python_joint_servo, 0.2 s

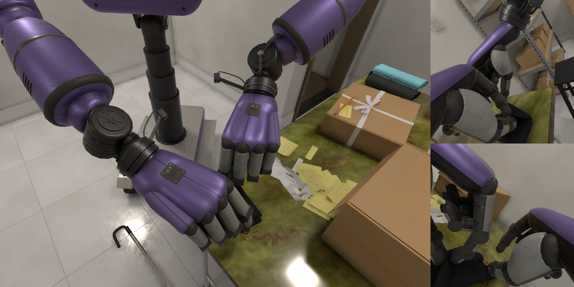R joints 96 -18 -132 44 -160 -13 -76, 871 388 817, 9 39 -92, 44 81 39, 8, tips 37 67 219, 37 126 220, 10 76 130, -17 70 116, -38 68 105. L joints -60 119 33 126 2 -42 107, 748 399 821, 34 -6 -94, -92 17 -34, 0, tips 38 -70 217, 38 -99 215, 11 -76 130, -17 -70 115, -38 -68 104. Torso joints 399. Camera 1140 381 1355, -71 -5 -71, -9 100 1
right.servo_j([1.683, -0.306, -2.311, 0.772, -2.798, -0.233, -1.320])
right.gripper.move(0.008)
right.move_thumb(0.037, 0.067, 0.219)
right.move_index(0.037, 0.126, 0.220)
right.move_middle(0.010, 0.076, 0.130)
right.move_ring(-0.017, 0.070, 0.116)
right.move_little(-0.038, 0.068, 0.105)
left.servo_j([-1.041, 2.076, 0.577, 2.192, 0.033, -0.739, 1.870])
left.gripper.move(0.000)
left.move_thumb(0.038, -0.070, 0.217)
left.move_index(0.038, -0.099, 0.215)
left.move_middle(0.011, -0.076, 0.130)
left.move_ring(-0.017, -0.070, 0.115)
left.move_little(-0.038, -0.068, 0.104)
torso.move(0.399)

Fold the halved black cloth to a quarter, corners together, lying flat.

right.servo_j([1.698, -0.298, -2.321, 0.791, -2.797, -0.230, -1.317])
right.move_index(0.037, 0.125, 0.220)
right.move_ring(-0.018, 0.070, 0.116)
right.move_little(-0.037, 0.068, 0.105)
left.servo_j([-1.041, 2.076, 0.577, 2.192, 0.032, -0.739, 1.870])
left.move_thumb(0.039, -0.081, 0.214)
left.move_index(0.037, -0.089, 0.211)
